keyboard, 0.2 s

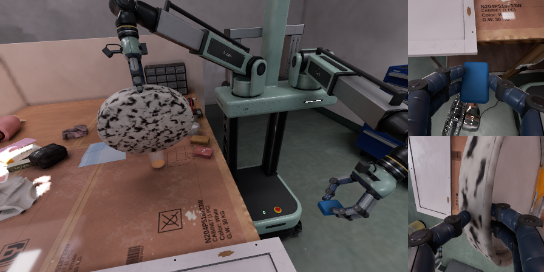R -216 158 589, 10 95 -31, -29 32 90, 10, tips 0 -15 144, 12 13 146, -12 12 146. L 337 439 341, -68 73 -3, -5 0 100, 28, tips 0 23 145, 12 -20 146, -12 -24 146. Camera 601, -3 51 86, 100 5 0

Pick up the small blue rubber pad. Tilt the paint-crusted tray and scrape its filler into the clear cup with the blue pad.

R> a2 r2 w5 k1 x10 L> x15
